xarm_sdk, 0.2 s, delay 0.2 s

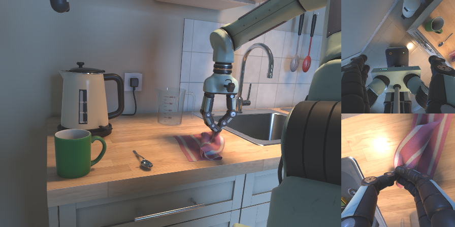R 302 -681 59, 0 0 -100, 87 49 0, 0, tips 0 -8 176, 15 1 177, -15 7 179. L 448 -42 356, 0 0 -100, 0 -100 0, 152, tips 0 92 177, 15 -91 178, -15 -91 178. Camera 160 179 290, 33 -92 -23, -93 -35 6
right.set_servo_cartesian([301.6, -680.8, 59.5, -179.8, 0.2, 119.6])
right.set_gripper_position(0)
right.move_thumb(0.0, -7.5, 176.3)
right.move_index(15.2, 1.5, 176.5)
right.move_middle(-15.2, 7.4, 178.8)
left.set_servo_cartesian([448.1, -41.6, 356.1, -180.0, 0.0, 0.0])
left.set_gripper_position(850)
left.move_thumb(0.0, 92.1, 176.6)
left.move_index(15.2, -90.6, 178.0)
left.move_middle(-15.2, -90.6, 178.0)

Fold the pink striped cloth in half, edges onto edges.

right.set_servo_cartesian([348.2, -669.0, 94.8, -179.8, 0.2, 101.2])
right.set_gripper_position(2)
right.move_thumb(0.0, 7.0, 169.2)
right.move_index(15.2, -6.9, 172.3)
right.move_middle(-15.2, -6.0, 172.1)
left.set_servo_cartesian([448.2, -41.9, 355.8, -180.0, 0.0, 0.0])
